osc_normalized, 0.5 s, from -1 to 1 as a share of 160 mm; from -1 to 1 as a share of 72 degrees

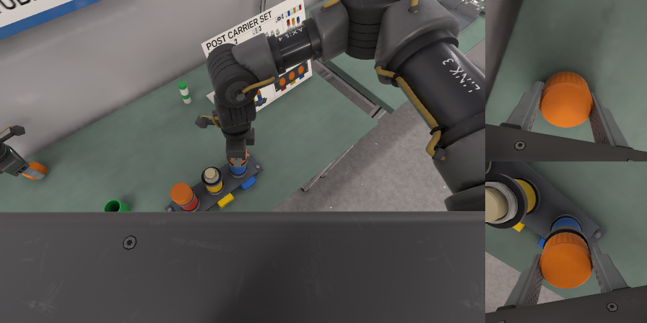R 395 14 146, 0 -1 -100, 100 -1 0, 53. L 396 710 19, 0 0 -100, -60 -80 0, 53. Base. Camera 110 0 718, 41 0 -91, 0 -100 0

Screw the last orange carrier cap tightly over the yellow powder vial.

[-0.001, 0.000, -0.004, 0.001, -0.001, -0.785, 0.21, 0.000, -0.004, 0.002, 0.000, 0.000, 0.000, 0.22, 0.000, 0.000, 0.000]
